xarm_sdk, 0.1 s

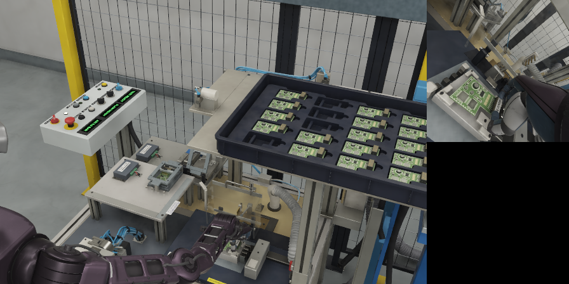R 647 -319 59, 1 -10 -99, 100 2 1, 16, tips 12 19 91, 14 58 92, 5 38 53, -9 36 47, -19 36 42. Camera -359 -694 1212, 75 34 -57, 41 -91 0
arm.set_servo_cartesian([647.3, -318.5, 59.0, 179.6, 5.8, 91.1])
arm.set_gripper_position(169)
arm.move_thumb(11.9, 19.4, 90.7)
arm.move_index(14.0, 58.2, 92.2)
arm.move_middle(5.3, 37.9, 53.1)
arm.move_ring(-8.9, 36.2, 46.6)
arm.move_little(-18.6, 35.6, 42.3)

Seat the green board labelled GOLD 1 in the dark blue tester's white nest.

arm.set_servo_cartesian([647.7, -318.4, 53.9, 179.7, 5.7, 90.6])
arm.set_gripper_position(12)
arm.move_thumb(12.9, 31.0, 85.9)
arm.move_index(16.1, 44.8, 86.6)
arm.move_ring(-9.1, 36.4, 46.3)
arm.move_little(-18.3, 35.5, 42.3)
